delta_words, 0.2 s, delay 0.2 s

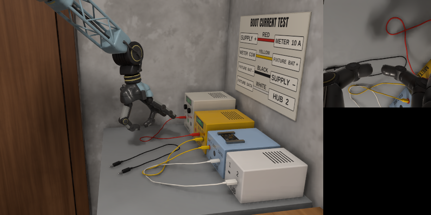R -73 372 991, 16 99 2, 82 -14 55, 16, tips 0 -21 158, 30 123 159, 0 18 160, -30 125 157. Camera 1261, 0 28 96, 100 0 0

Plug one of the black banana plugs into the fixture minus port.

R left 32 down 15 near 61 tipnear 4 cw 30 tipleft 1 open 1t500500500i500502498m500500500r500500500
